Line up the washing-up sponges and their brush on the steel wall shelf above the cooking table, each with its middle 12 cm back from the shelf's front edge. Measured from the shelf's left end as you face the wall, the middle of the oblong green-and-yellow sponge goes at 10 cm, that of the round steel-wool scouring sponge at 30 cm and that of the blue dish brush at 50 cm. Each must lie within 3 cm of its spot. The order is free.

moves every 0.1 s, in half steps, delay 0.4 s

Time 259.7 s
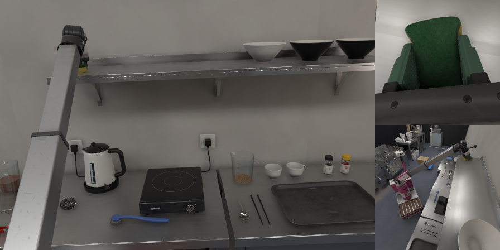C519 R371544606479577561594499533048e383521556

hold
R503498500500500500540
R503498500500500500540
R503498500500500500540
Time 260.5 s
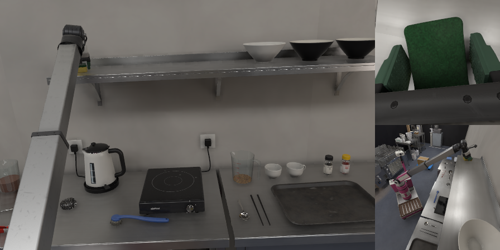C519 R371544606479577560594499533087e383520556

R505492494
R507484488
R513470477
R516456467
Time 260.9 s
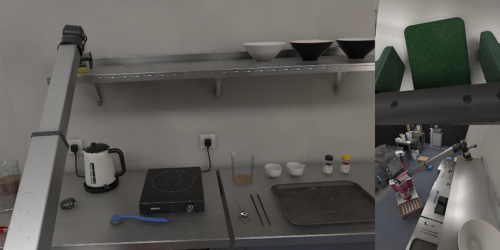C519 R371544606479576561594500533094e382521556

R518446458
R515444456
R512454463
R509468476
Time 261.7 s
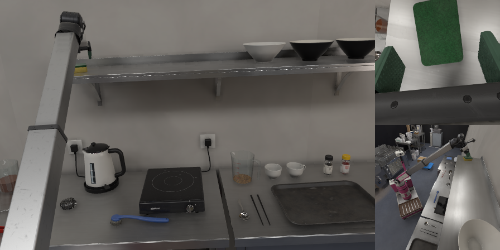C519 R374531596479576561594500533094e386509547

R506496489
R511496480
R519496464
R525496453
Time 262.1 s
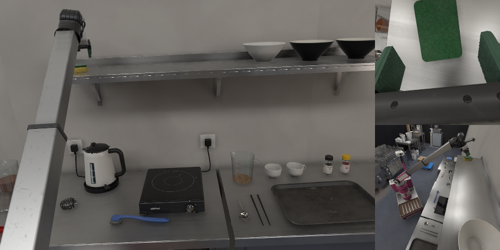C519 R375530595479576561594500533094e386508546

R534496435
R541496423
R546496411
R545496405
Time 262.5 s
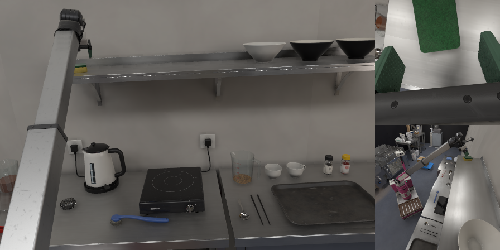C519 R377529590479576561594500533094e388508542

R546498404
R549502406
R547512407498498499500
R540526409
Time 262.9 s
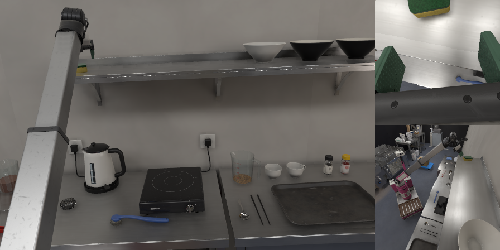C519 R384529575479576561594500533094e394508528

R532550421499498502500
R526572436499498502500
R512588459500496500500
R500596477
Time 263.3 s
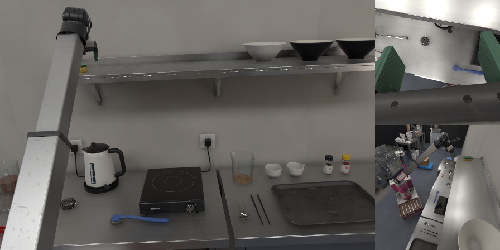C519 R393531556479577561594499534094e402510510

R489600494500498500500
R486598502500498500500
R485598506498496499500
R483596505
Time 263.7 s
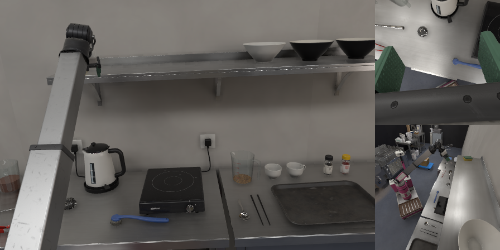C519 R396546545477577560594500535094e407523497

R482598506500498500500
R482600506499498502500
R483602509499496502500
R484602510
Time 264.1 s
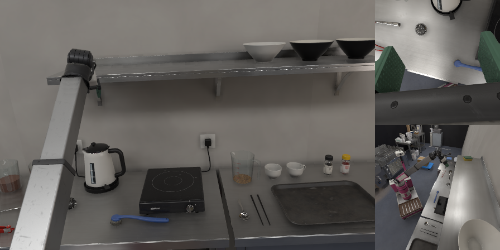C519 R392569546477577559593499537094e403547497

R483600512500498500500
R481598511500498500500
R477596513
R473594514500496500500
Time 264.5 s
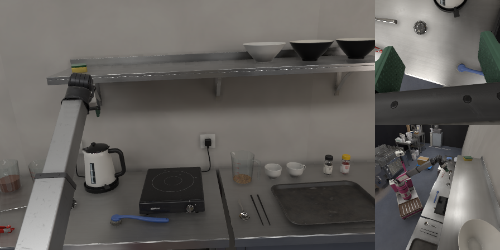C519 R389588547475577558592500539094e401561498

R469592516
R465592518
R459590519
R451588523
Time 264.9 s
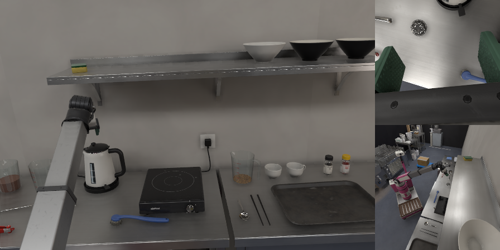C519 R384608550474577558592500540094e398581500

R447586524
R445582528
R443582529
R443580529
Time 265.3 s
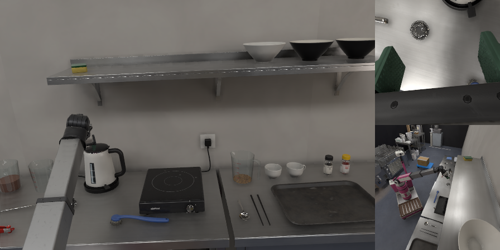C519 R376627554474577558591500541094e391598503

R441580529
R443578529
R448572527
R453566521
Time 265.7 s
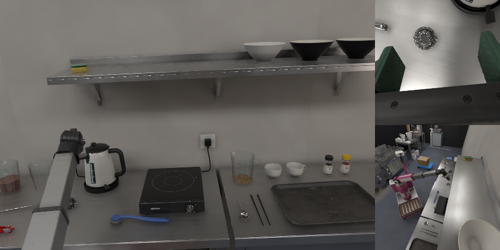C519 R365645560474577558591500541094e381614508

R459554519
R468544515
R477528510
R488518506
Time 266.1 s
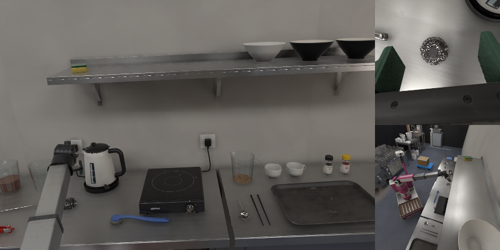C519 R352662567474577558591500541094e368631515

R496508502
hold
hold
hold
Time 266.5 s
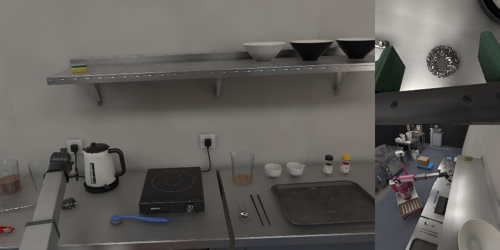C519 R347669569474577558591500541094e364637517

R501500498
R501504496
R502512494500498500500
R505520491
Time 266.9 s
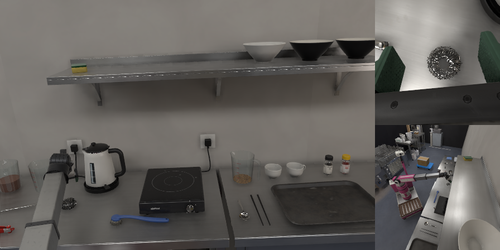C519 R346670569474577558591500541094e363639517

R506530489502498501500
R506536487
R504542485
R504544485
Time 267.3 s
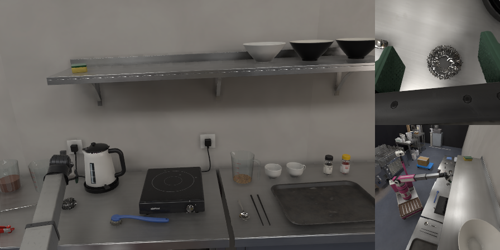C519 R346673568473577558591500542094e363641516

R504548488
R503550493
R501548496
R501542498
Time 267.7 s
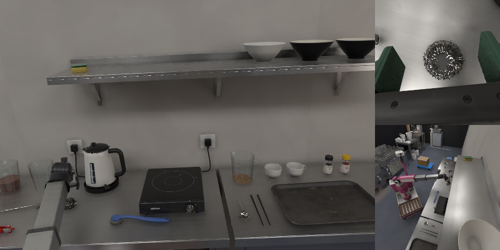C519 R347680566473577558591500542094e364647514

R501536498
R503528500
R503518500
R503510500
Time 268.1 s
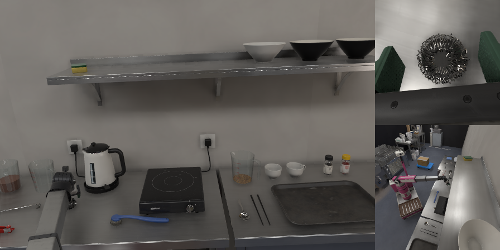C519 R347690565473577558591500542094e364656512

R501504498
hold
R501498498500498500496
hold
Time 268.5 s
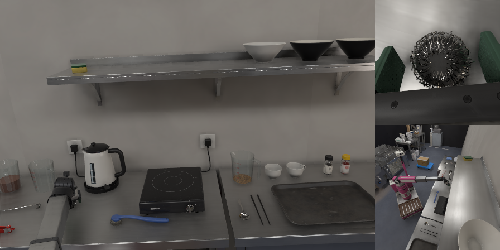C519 R347696565473577558591500542094e364663512

hold
R503496500500500500496
hold
R503496500500500500496
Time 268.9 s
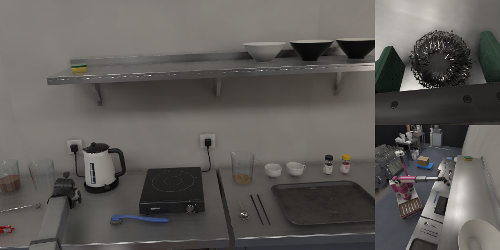C519 R347697565472577558590500543090e364663512

hold
R501498498502500501496
hold
R501498498500500500496
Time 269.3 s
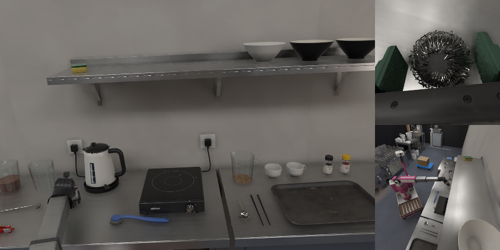C519 R347697565472577558590500543082e365663512

hold
R503496500500500500496
hold
hold
